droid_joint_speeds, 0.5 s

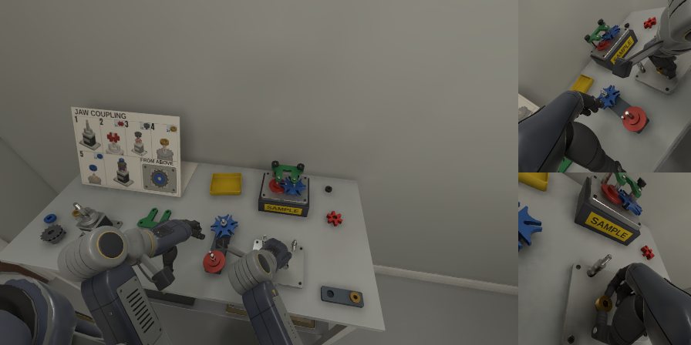R joints 73 -24 -110 91 -54 -79 60, 383 28 20, 0 1 -100, 91 -41 -1, 12, tips 18 28 107, 18 64 108, 6 45 63, -10 43 56, -22 42 50. L joints 87 -14 -52 137 20 -106 -48, 321 234 145, 0 0 -100, -94 34 0, 96, tips 15 12 123, 21 -106 124, 4 -106 125, -13 -107 122, -28 -104 102. Torso joints 682. Base. Camera 112 14 684, 69 11 -72, 16 -99 0

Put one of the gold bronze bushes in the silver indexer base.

[-0.02, 0.03, 0.02, -0.04, 0.01, 0.03, 0.04, 1.00, 0.000, 0.000, 0.000, 0.000, 0.000, 0.000, 0.000, 0.000, 0.000, 0.000, 0.000, 0.000, 0.000, 0.000, 0.000, 0.00, 0.00, 0.00, 0.00, 0.00, 0.00, 0.00, 0.00, 0.000, 0.000, 0.000, 0.000, 0.000, 0.000, 0.000, 0.000, 0.000, 0.000, 0.000, 0.000, 0.000, 0.000, 0.000, 0.000, 0.000, 0.000, 0.000]
